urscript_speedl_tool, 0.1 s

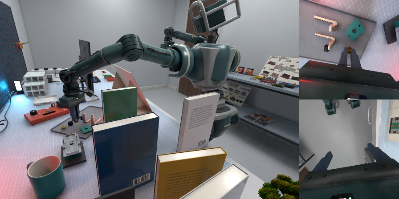R 146 143 1247, 0 100 0, -87 0 -50, 110. L -343 371 633, -1 100 -1, -25 -1 -97, 11. Base. Camera 432, 2 38 93, 100 -5 0

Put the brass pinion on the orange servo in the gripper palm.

speedl(in_tool([0.000, 0.000, 0.000, 0.00, 0.00, 0.00]), a=5) # right
rq_move(0) # right
speedl(in_tool([0.059, 0.106, -0.182, -0.12, -0.06, -0.65]), a=5) # left
rq_move(255) # left
set_base([0.000, 0.000, 0.00])
